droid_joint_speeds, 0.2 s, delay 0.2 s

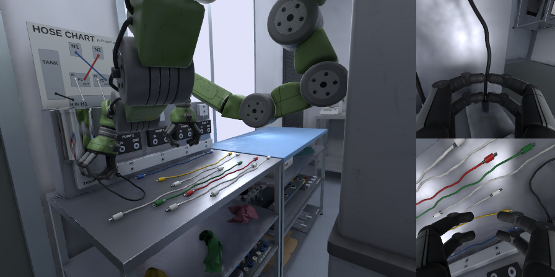R joints -5 -25 84 60 118 149 62, 482 -164 997, 10 0 -99, 48 88 5, 36, tips 19 -26 131, 18 26 131, -18 26 131, -18 -26 131. L joints -19 41 16 39 22 -128 -30, 636 110 919, 2 41 -91, 1 91 41, 1, tips 18 9 131, 18 -8 131, -18 -9 131, -18 9 130. Torso joints 751. Base. Camera -96 373 1163, 63 -75 -18, -77 -63 -5

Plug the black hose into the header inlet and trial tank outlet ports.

[0.00, 0.00, 0.00, 0.00, 0.00, 0.00, 0.00, 0.72, 0.000, 0.000, 0.000, 0.000, 0.000, 0.000, 0.000, 0.000, 0.000, 0.000, 0.000, 0.000, 0.01, 0.05, -0.04, -0.03, -0.02, 0.04, -0.02, 1.00, 0.000, 0.000, 0.000, 0.000, 0.000, 0.000, 0.000, 0.000, 0.000, 0.000, 0.000, 0.000, 0.000, 0.000, 0.000, 0.00]
